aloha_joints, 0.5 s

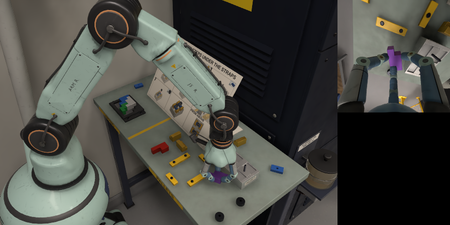R joints 31 25 111 7 38 -33, 380 -237 926, 0 0 -100, 100 -5 0, 28, tips 0 -20 146, 22 14 146, -17 9 146. Torso joints 280. Base. Camera 10 -697 1679, 32 69 -65, 89 -46 -4
[0.543, 0.429, 1.936, 0.114, 0.667, -0.579, 0.20, 0.000, -0.020, 0.146, 0.022, 0.014, 0.146, -0.017, 0.009, 0.146, 0.280, 0.000, 0.000, 0.000]

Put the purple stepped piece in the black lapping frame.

[0.333, 0.246, 2.161, 0.082, 0.611, -0.607, 0.09, 0.000, -0.012, 0.143, 0.010, 0.005, 0.142, -0.008, 0.008, 0.142, 0.280, 0.000, 0.000, 0.000]
